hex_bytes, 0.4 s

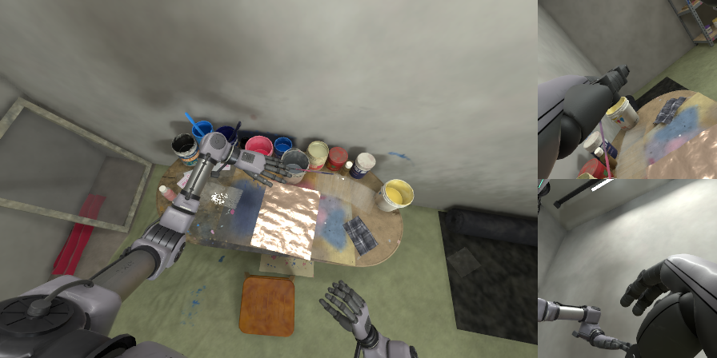R 167 706 -49, -79 13 60, 9 -94 33, 59, tips 15 10 124, 24 84 125, 5 84 125, -14 85 122, -35 81 111. L -20 723 336, 36 93 -8, -90 37 22, 28, tips 56 -104 74, 30 -140 101, 5 -153 102, -20 -145 98, -44 -119 89. Base. Camera 1507, 0 91 42, 100 0 0

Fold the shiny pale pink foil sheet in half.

75C6238458008008006158008008008008008008008008008008008008008008008098BF9DE800800800B4B800800800800800800800800800800800800800800800800800800
